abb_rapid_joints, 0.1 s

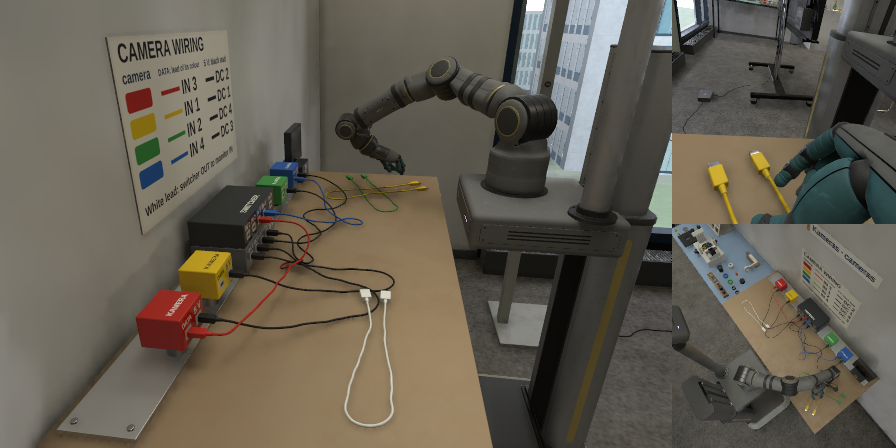R joints 56 71 41 68 117 -104 33, 341 -324 62, -26 -51 -82, -89 46 -1, 16, tips 13 19 104, 13 60 105, 6 36 62. Torso joints 594. Base. Camera 331 1072 495, 13 -90 -41, -99 -14 1
MoveAbsJ [55.7,70.9,41.1,68.1,117.3,-104.1,32.6], vmax, fine, tool0;
g_MoveTo 16.1;
Set_thumb [12.8,19.4,104.4];
Set_index [13.0,59.9,105.4];
Set_middle [5.7,36.2,61.9];
Set_torso [593.7];
Set_base [0.0,0.0,0.0];

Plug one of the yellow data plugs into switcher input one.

MoveAbsJ [58.9,73.5,40.6,64.5,123.5,-105.9,39.1], vmax, fine, tool0;
g_MoveTo 15.9;
Set_thumb [13.0,19.5,104.4];
Set_index [13.0,60.0,105.3];
Set_middle [5.7,36.2,62.0];
